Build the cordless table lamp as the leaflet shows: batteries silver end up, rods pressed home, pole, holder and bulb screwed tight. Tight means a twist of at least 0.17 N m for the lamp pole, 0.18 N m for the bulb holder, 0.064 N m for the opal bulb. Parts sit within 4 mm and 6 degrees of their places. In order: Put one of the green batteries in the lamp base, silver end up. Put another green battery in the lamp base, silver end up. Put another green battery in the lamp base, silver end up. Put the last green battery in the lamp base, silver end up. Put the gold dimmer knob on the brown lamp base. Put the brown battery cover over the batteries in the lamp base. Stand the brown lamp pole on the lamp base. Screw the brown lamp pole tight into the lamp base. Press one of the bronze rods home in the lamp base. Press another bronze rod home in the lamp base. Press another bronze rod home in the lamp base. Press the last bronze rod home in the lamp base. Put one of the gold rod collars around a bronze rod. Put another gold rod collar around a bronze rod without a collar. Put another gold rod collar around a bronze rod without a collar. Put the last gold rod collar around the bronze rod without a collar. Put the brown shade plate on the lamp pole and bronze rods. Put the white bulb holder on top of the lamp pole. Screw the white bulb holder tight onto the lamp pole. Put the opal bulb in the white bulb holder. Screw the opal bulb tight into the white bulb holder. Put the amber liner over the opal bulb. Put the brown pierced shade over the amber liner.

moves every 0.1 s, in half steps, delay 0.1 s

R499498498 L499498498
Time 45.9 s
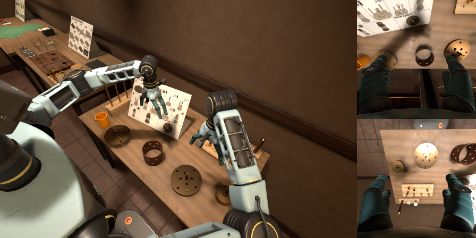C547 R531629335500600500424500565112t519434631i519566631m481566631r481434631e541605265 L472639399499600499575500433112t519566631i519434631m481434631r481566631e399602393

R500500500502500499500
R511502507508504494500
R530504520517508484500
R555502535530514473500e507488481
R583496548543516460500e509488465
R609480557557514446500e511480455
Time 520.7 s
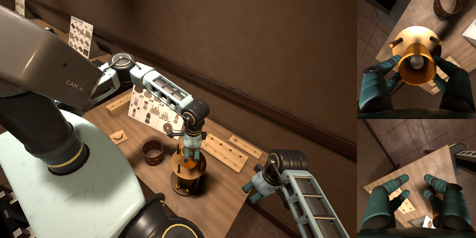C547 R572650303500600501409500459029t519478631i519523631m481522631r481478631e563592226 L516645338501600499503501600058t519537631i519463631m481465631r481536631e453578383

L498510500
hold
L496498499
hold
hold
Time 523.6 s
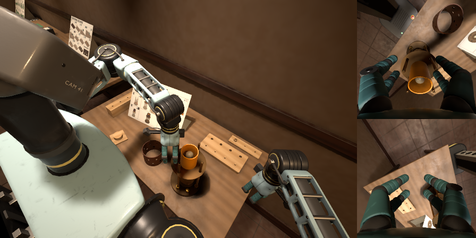C547 R572650303500600501409500459029t519478631i519523631m481522631r481478631e563592226 L494641337502600500502500600074t518545631i519455631m481455631r481545631e439575391

L439602575
L443600578
L443600578
L444602581502500500500e431534511
L444602581
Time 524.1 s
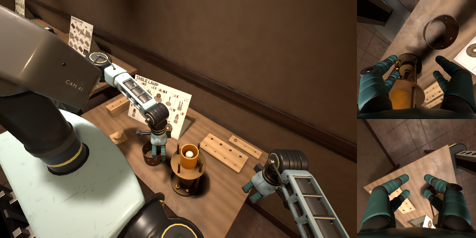C547 R572650303500600501409500459029t519478631i519523631m481522631r481478631e563592226 L481666355501600499503501600074t518545631i519455631m481455631r481545631e419587398

L447598579
L454582569
L462564552
L475540533
L485522517
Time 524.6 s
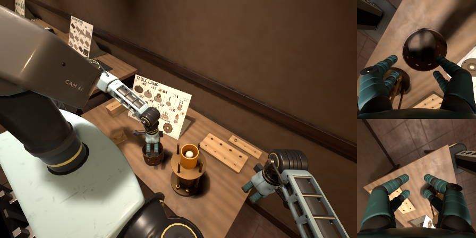C547 R572650303500600501409500459029t519478631i519523631m481522631r481478631e563592226 L472684370501600499503501600074t518545631i519455631m481455631r481545631e409593398

hold
hold
hold
Lt500503500i500497500m500496500r500503500
Lt500515500i500485500m500485500r500515500
Lt500518501i500480500m500480500r500520500
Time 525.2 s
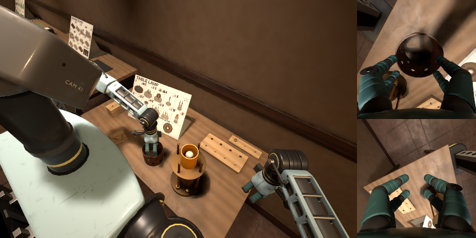C547 R572650303500600501409500459029t519478631i519523631m481522631r481478631e563592226 L471686371501600499503500600077t518547631i519453631m481453631r481547631e409593398

Li500483500
Lt500508499r500509499
hold
L498500501m500499500
L492504506
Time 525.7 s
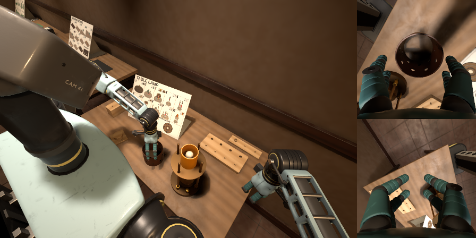C547 R572650303500600501409500459029t519478631i519523631m481522631r481478631e563592226 L471686371501600500503500600112t518566631i519434631m481434631r481565631e409593398

L487512511
L485524511502500500500
L488538507
L493540502
L496534501
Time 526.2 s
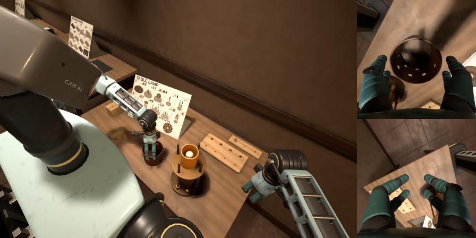C547 R572650303500600501409500459029t519478631i519523631m481522631r481478631e563592226 L469692373501600500503500600112t518566631i519434631m481434631r481566631e409596398

L498520500
hold
hold
Li500501500
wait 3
Lt500497500i500504499m500504500r500496500
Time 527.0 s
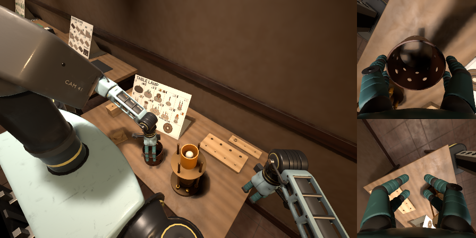C547 R572650303500600501409500459029t519478631i519523631m481522631r481478631e563592226 L469694373501600500503500600112t518565631i519435631m481435631r481565631e409597398

Lt500494500i500511500m500511500r500490500
Lt500494500r500495500
Lt500494500i500499500m500499500r500501500
Lt500496502i500505502m500503502r500493503
Lt500493503i500511504m500510504r500485504
Lt500491503i500519504m500518504r500482504
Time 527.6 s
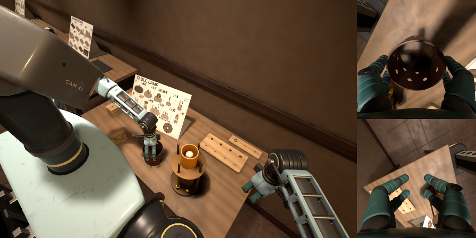C547 R572650303500600500409500459029t519478631i519523631m481522631r481478631e563592226 L469694373501600500503500600106t518560631i519438631m481438631r481562631e409597398

L498482500
L498460500i500517503e489476503
L498426500i500516503m500515503r500484503e481462503
L498396500e470450503
L500376498e468442502
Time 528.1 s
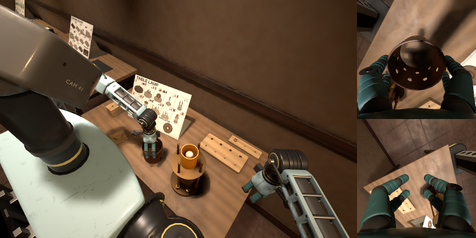C547 R572650303500600500409500459029t519478631i519523631m481522631r481478631e563592226 L469686373501600500503500600104t518560632i519439631m481440632r481561631e407594398

L500366498e468442498
L500364498e472446495
L500364498e475448494
L499366498e477448492
L499364498e482452491
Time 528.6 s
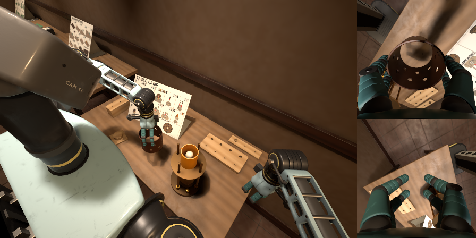C547 R572650303500600500409500459029t519478631i519523631m481522631r481478631e563592226 L469655373502600501503499600104t518560632i519439631m481440632r481561631e399580397

L497366497e484450490
L497366497
L497366497
L500366494
L517374482
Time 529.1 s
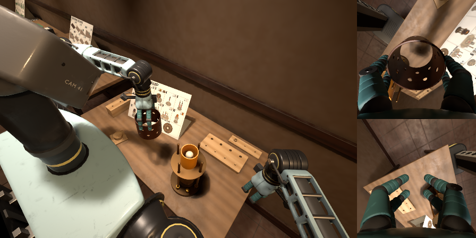C547 R572650303500600500409500459029t519478631i519523631m481522631r481478631e563592226 L469626373502600501503499600104t518560632i519439631m481440632r481561631e396570395

L538386466
L565416448e583442492
L585448433
L602474423
L610488419
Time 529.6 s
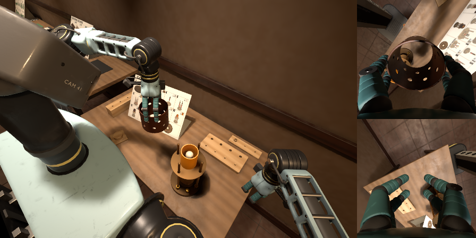C547 R572650303500600500409500459029t519478631i519523631m481522631r481478631e563592226 L480610364500600501503499600104t518560632i519439631m481440632r481561631e407561393

L612494419
L608498416
L608500416
L608502418
L592526433
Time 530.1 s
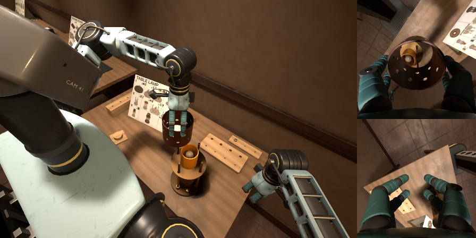C547 R572650303500600500409500459029t519478631i519523631m481522631r481478631e563592226 L504609347500600501503499600104t518560632i519439631m481440632r481561631e435555385

L566556451499500496500
L536572472
L511568488
L497548497
L494528500
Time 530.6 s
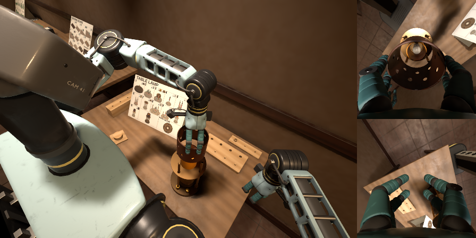C547 R572650303500600500409500459029t519478631i519523631m481522631r481478631e563592226 L516622338501600500503500600104t518560632i519439631m481440632r481561631e450560379

hold
hold
hold
hold
hold
hold
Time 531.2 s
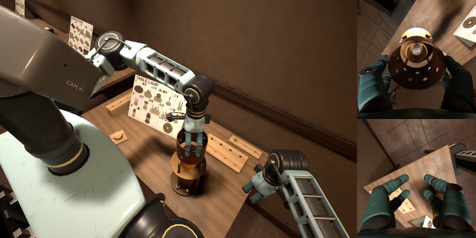C547 R572650303500600501409500459029t519478631i519523631m481522631r481478631e563592226 L515623338501600500503500600104t518560632i519439631m481440632r481561631e450560379

hold
L496498501
L496500501501500502500
L496504501
L496508501
L496512501
L496512501
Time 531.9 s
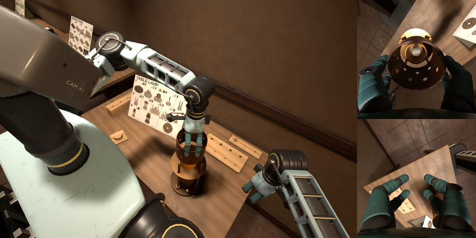C547 R572650303500600501409500459029t519478631i519523631m481522631r481478631e563592226 L515625339500600501503499600104t518560632i519439631m481440632r481561631e450561379

L496512499
L496512499
L496512499
L496510501
hold
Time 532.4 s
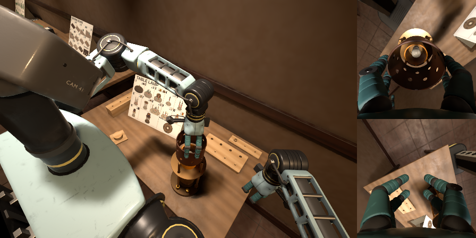C547 R572650303500600501409500459029t519478631i519523631m481522631r481478631e563592226 L515627339500600501503499600104t518560632i519439631m481440632r481561631e451562379

hold
L496498499
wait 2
L498514500
L498532501
L498550501
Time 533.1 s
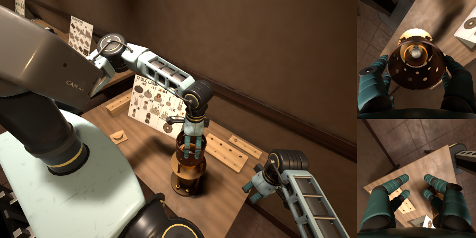C547 R572650303500600501409500459029t519478631i519523631m481522631r481478631e563592226 L515629339500600501503499600104t518560632i519439631m481440632r481561631e451563379

L495556503
L496558501
L494554499500500500500
L495542497
L495530497
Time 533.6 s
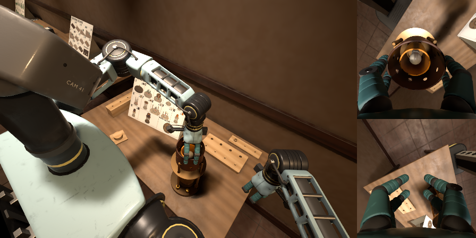C547 R572650303500600501409500459029t519478631i519523631m481522631r481478631e563592226 L515640339500600501503499600104t518560632i519439631m481440632r481561631e453567380

L496516499
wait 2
Lt500494502i501512503m501512503r501488503
Lt500498500i500504501m500504501r500496501
Lt500501500i500499500m500499500r500501500
Lt500503500i500497500m500497500r500503500
Lt500504500i500497500m500497500r500503500
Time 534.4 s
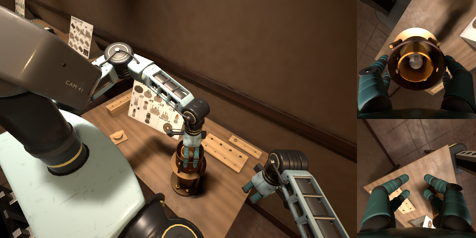C547 R572650303500600501409500459029t519478631i519523631m481522631r481478631e563592226 L515644339500600501503499600111t519563631i519436631m481436631r481564631e453569380

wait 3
L496496499
L498476500e499484496
L498452500i500499500
L498420500m500499500
L496398499t500501500
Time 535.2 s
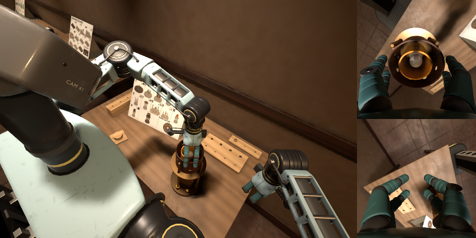C547 R572650303500600501409500459029t519478631i519523631m481522631r481478631e563592226 L515639339500600501503499600112t519565631i519434631m481435631r481566631e452565380

L498380500
L498370501
L498364501498500500500
L496364499
L499366498
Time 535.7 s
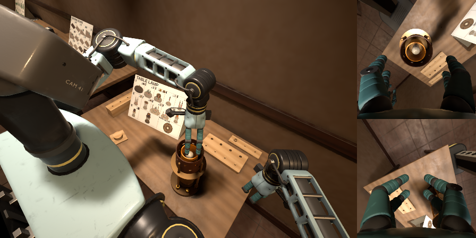C547 R572650303500600501409500459029t519478631i519523631m481522631r481478631e563592226 L515613339500600500503500600112t519566631i519434631m481434631r481566631e448555377

L499374496500500500500
L499394496
L495420497500500498500
L494450499
L494474500
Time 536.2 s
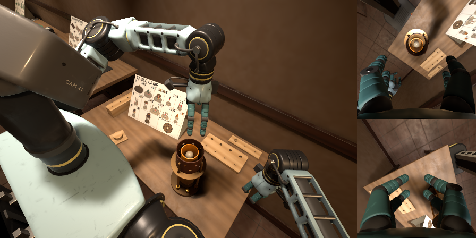C547 R572650303500600501409500459029t519478631i519523631m481522631r481478631e563592226 L515590338501600500503500600112t519566631i519434631m481434631r481566631e447548373

L496488501
hold
hold
hold
hold
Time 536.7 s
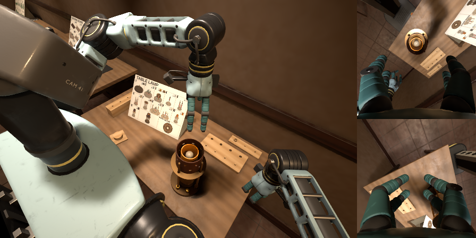C547 R572650303500600501409500459029t519478631i519523631m481522631r481478631e563592226 L515588338501600500503500600112t519566631i519434631m481434631r481566631e447547372

hold
hold
hold
hold
hold
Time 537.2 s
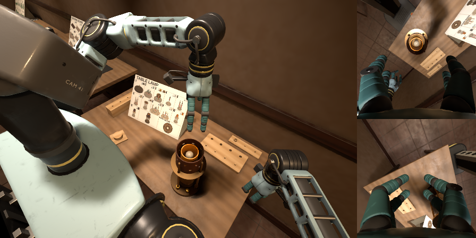C547 R572650303500600501409500459029t519478631i519523631m481522631r481478631e563592226 L515588338501600500503500600112t519566631i519434631m481434631r481566631e447547372

done
